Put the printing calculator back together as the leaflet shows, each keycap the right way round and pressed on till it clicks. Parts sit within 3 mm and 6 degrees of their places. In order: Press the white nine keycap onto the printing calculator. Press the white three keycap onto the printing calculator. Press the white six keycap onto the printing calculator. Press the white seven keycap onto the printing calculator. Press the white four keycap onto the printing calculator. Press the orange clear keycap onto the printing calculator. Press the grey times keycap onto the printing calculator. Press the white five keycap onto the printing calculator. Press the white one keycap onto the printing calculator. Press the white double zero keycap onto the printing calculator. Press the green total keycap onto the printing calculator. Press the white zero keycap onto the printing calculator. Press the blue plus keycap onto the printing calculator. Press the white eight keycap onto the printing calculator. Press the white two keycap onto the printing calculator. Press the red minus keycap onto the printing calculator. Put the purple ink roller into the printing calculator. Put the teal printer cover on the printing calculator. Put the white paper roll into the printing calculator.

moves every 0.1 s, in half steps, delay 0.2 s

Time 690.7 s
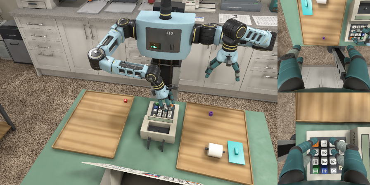C541 R537714462540591490478499403027t519478632i519521631m481531633r481466633e443657494 L593657452500600501402500522111t519566631i519434631m481434631r481566631e649636490

R496496502t500506500i500494500m500490498r500506498
Rt500506499i500494499m500491498
R496498502t500506499i500494499m500493499r500501499
R496502502t500506500i500494500m500494500
R498506503t500505500i500495500m500495500
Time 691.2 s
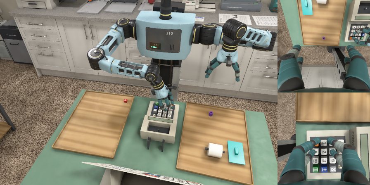C541 R536714462540591490478499403011t519487631i519514631m481523631r481470631e443657494 L593657451500600501402500522111t519566631i519434631m481434631r481566631e649636490

R499510502t500505500i500496500m500495500
R501510503t500505500i500495500m500494500
R501510503i500495500m500495500
R501510503i500496500m500495500
Ri500498499m500499500e501498498
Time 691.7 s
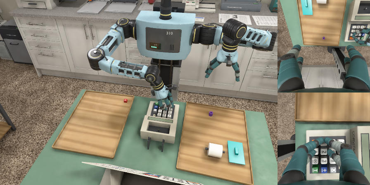C541 R536715462540591490478500402000t519494631i519508631m481514631r481470631e443658494 L593657451500600501402500522111t519566631i519434631m481434631r481566631e650636490

Rt500505498i500493497m500495498r500505500
Rt500507496i500490495m500492496r500509499
R499508502t500507497m500492497
hold
Rt500507497i500489495m500494498r500509499
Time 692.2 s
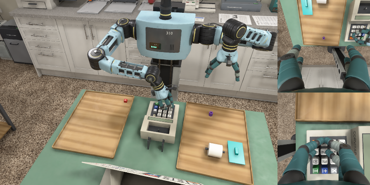C541 R537715462540591491478500402000t519495631i519507632m481510630r481472630e443657493 L593657452500600501402500522111t519566631i519434631m481434631r481566631e649636490

Rt500508496i500488494m500492497r500511499
Rt500509496i500486494m500491497r500512499
Rt500510496i500485493m500490496r500513498
Rt500510495i500484492m500489495r500513497
R499506502t500511494i500483491m500488494r500513497
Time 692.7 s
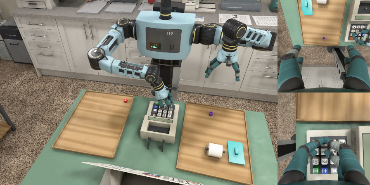C541 R537715462540591491478500403000t519495631i519507632m481508630r481475630e443657493 L593657451500600501402500522111t519566631i519434631m481434631r481566631e649636490

R500500504
R499494506
R498488508m500491496r500501500
R498488508t500508496i500485492m500494497r500499501
R499488506t500498499i500497497m500504501r500496503
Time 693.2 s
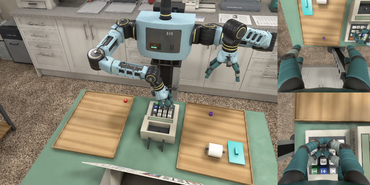C541 R536715462540591490478499402000t519496631i519506631m481504627r481487627e443657493 L593657451500600501402500522111t519566631i519434631m481434631r481566631e649636490

Rt500487500i500511499m500517504r500493503
Rt500483500i500516500m500520505r500492503
R497498501
Rt500493500r500497501
hold
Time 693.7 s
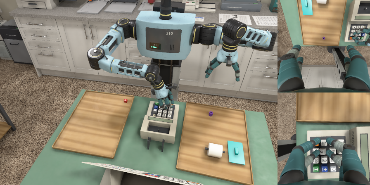C541 R536713462540591490478500403023t519480631i519519631m481518631r481479631e443656494 L593657451500600501402500522111t519566631i519434631m481434631r481566631e649636490

hold
Rm500501500
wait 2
R498498499
R497498493
R497498489
R497498489
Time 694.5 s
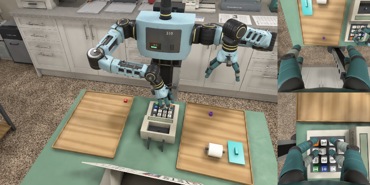C541 R536713462540591490478500403028t519478631i519522631m481522631r481478631e443656494 L593657451500600501402500522111t519566631i519434631m481434631r481566631e649636490

R496498491
R497498493
R498500496
R498500496
R498500496
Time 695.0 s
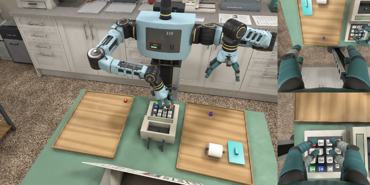C541 R536713459540591490478500402028t519478631i519522631m481522631r481478631e443656493 L593657451500600501402500522111t519566631i519434631m481434631r481566631e649636490

hold
R497498498
hold
hold
R497500501
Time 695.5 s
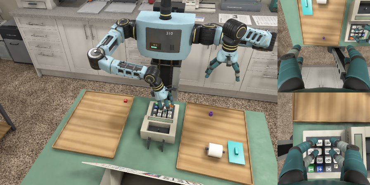C541 R536713458540591490478500403028t519478631i519522631m481522631r481478631e443656493 L593657451500600501402500522111t519566631i519434631m481434631r481566631e649636490

hold
R499500502
hold
hold
hold
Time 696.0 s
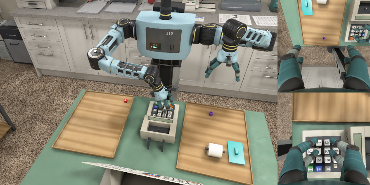C541 R535713458540591490478500403028t519478631i519522631m481522631r481478631e443656493 L593657451500600501402500522111t519566631i519434631m481434631r481566631e649636490

R499500506
R500502512r500499500
R499504513
R499504513
R498504511
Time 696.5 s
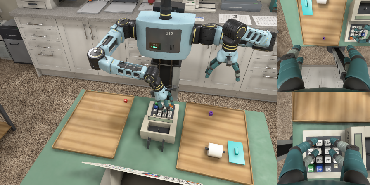C541 R536714459540591490478499402028t519478631i519522631m481522631r481478631e443657493 L593657451500600501402500522111t519566631i519434631m481434631r481566631e649636490

hold
R498500503
R497500498
R498500496
R498500496
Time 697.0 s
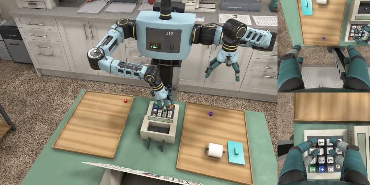C541 R536714460540591490478499403028t519478631i519522631m481522631r481477631e443657494 L593657451500600501402500522111t519566631i519434631m481434631r481566631e649636490

R498500496
R498498496
R499498495r500501500
R499498495
R498498496
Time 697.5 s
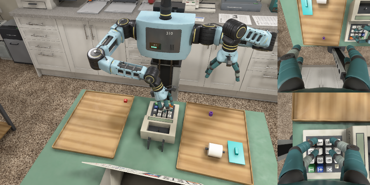C541 R535714459540591490478500403028t519478631i519522631m481522631r481477631e443657494 L593657451500600501402500522111t519566631i519434631m481434631r481566631e649636490

hold
R497500498
R497500498
hold
hold
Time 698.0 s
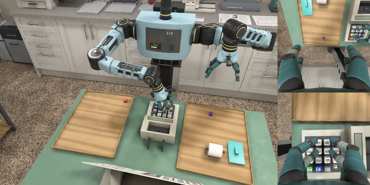C541 R535714458540591490478500403028t519478631i519522631m481522631r481478631e443657493 L593657451500600501402500522111t519566631i519434631m481434631r481566631e649636490

hold
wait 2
R499496502
R500492504
R501492510
R503494518
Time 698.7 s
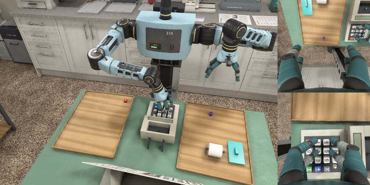C541 R535714457540591490478500403028t519478631i519522631m481522631r481478631e443657493 L593657451500600501402500522111t519566631i519434631m481434631r481566631e649636490

R504496524
R505498526
R504498521
hold
hold
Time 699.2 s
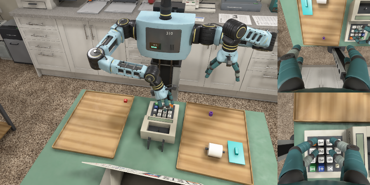C541 R536713461540591490478499403028t519478631i519522631m481522631r481478631e443657494 L593657451500600501402500522111t519566631i519434631m481434631r481566631e649636490

Rt500504500i500495500m500495500r500505500
hold
Rt500504500i500495500m500495500r500505500
Rt500504500i500495500m500495500r500505500
Rt500504500i500495500m500495500r500505500
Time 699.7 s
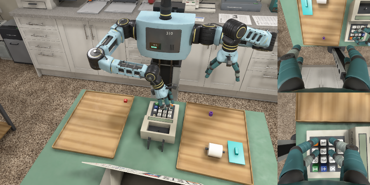C541 R536713462540591490478500403021t519481631i519518631m481518631r481482631e443657494 L593657451500600501402500522111t519566631i519434631m481434631r481566631e649636490

Rt500504500i500495500m500495500r500505500
Rt500504500i500495500m500495500r500505500
Rt500504500i500495500m500495500r500505500
Rt500504500i500495500m500495500r500505500
Rt500504500i500495500m500495500r500505500
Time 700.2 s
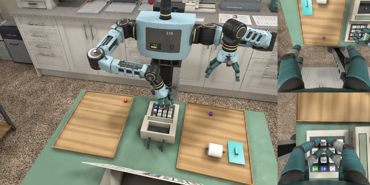C541 R536713462540591490478500403008t519487631i519512631m481511631r481489631e443657494 L593657451500600501402500522111t519566631i519434631m481434631r481566631e649636490

Rt500504500i500495500m500495500r500505500
Rt500504500i500496500
Rt500505500
Rt500503498i500494497m500493497r500507497
Rt500507496i500487494m500487494r500513494
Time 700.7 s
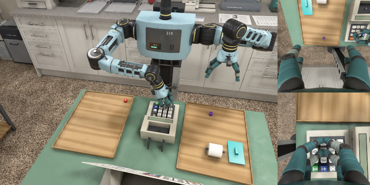C541 R536713462540591490478500403000t519492631i519506632m481507632r481493632e443657494 L593657451500600501402500522111t519566631i519434631m481434631r481566631e649636490

Rt500511495i500482491m500481491r500519491
Rt500511495i500482491
Ri500483491
Rm500482490r500518490
R499502502
R499506502
R499510502
R499512502
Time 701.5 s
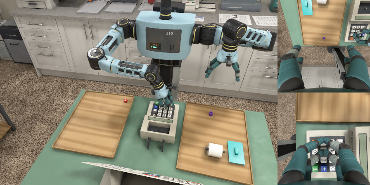C541 R536713462540591490478500403000t519494630i519505631m481505632r481495632e443657494 L593657451500600501402500522111t519566631i519434631m481434631r481566631e649636490

R500512504
R500512504
R500512504e503500499
hold
Rm500482491r500517491
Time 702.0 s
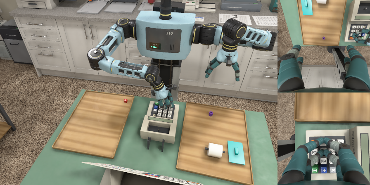C541 R536715462540591490478499403000t519494630i519505631m481506631r481495631e443657494 L593657452500600501402500522111t519566631i519434631m481434631r481566631e649636490

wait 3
R498506503
R498502503
R498498503
R498494503
R498492503t500504497i500491494m500490494r500509494
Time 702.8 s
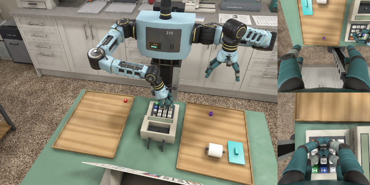C541 R536715462540591490478499403000t519494630i519505631m481506631r481495631e443657494 L594657451500600501402500522111t519566631i519434631m481434631r481566631e650636490

R498490503t500493500i500506499m500505499r500494499
Rt500485501i500516500m500515500r500484500
Rt500486501i500517501m500516500r500484500
hold
Ri500506500
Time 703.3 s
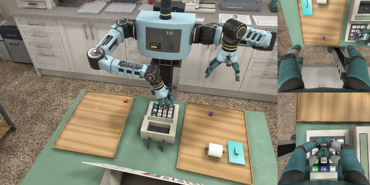C541 R536713462540591490478500403013t519484631i519513631m481513631r481486631e443656494 L593657451500600501402500522111t519566631i519434631m481434631r481566631e650635490

Rm500502500r500498500
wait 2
R499494502 L498494503
R499482502e500482500 L498482503e498482499
R499464502e500464500 L498464503e498464499
R499446502e500448500 L498446503e499450497
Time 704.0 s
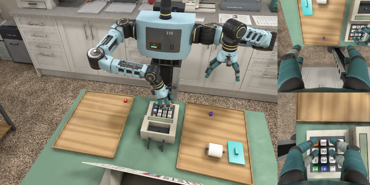C541 R536713462540591490478500403028t519478631i519522631m481522631r481478631e443656494 L593657451500600501402500522111t519566631i519434631m481434631r481566631e649635490

R498434503e500440500 L498434503e498442496
R498432503e500438500 L498430503e496438495
R498436503e500440500 L499436502e498440496
R499448502e500444500 L499446502e500442500
R499464502e502458501 L498464503e501456503
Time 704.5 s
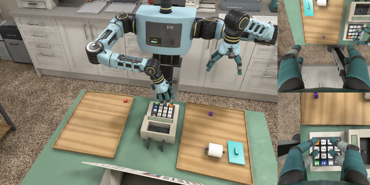C541 R536701462540591490478499403028t519478631i519522631m481522631r481478631e443644494 L593645451500600501402500522111t519566631i519434631m481434631r481566631e649623490

hold
hold
hold
hold
R495498504500506500500
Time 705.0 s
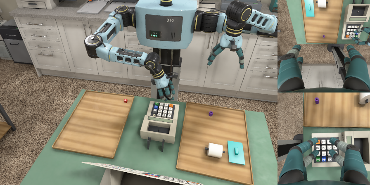C541 R536696462540591490478500403028t519478631i519522631m481522631r481478631e443639494 L593640452500600501402500522111t519566631i519434631m481434631r481566631e650618490

R490500505500512500500
R481504508500524500500
R471506510500534500500
R461510514498542499500
R450512517498546499500
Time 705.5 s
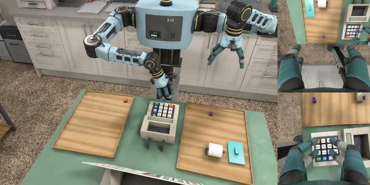C541 R534697462539591486467500406028t519478631i519522631m481522631r481478631e441639495 L593640451500600501402500522111t519566631i519434631m481434631r481566631e650618490

R440516522500548500500
R431518526500548500500e450506540
R426518530500548500500e447504545
R423520531500546500500
R421518530500546500500
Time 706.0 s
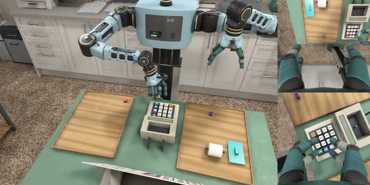C541 R522700466532591473438499422028t519478631i519522631m481522631r481478631e431641503 L593640451500600501402500522111t519566631i519434631m481434631r481566631e650618490

R421520530500546500500
R420520529502548501500
R419522531502548501500
R420522532500548500500e463504557
R421522530499548502500
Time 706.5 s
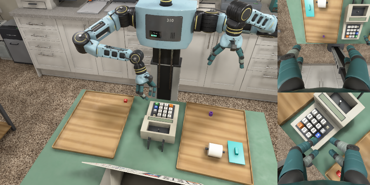C541 R505704472522591465416500446028t519478631i519522631m481522631r481478631e421643515 L593640452500600501402500522111t519566631i519434631m481434631r481566631e650618490

R422522533499548502500 L499498502
R422522533502548501500
R422522533500548500500
R425524532500548500500
R432526532499546502500
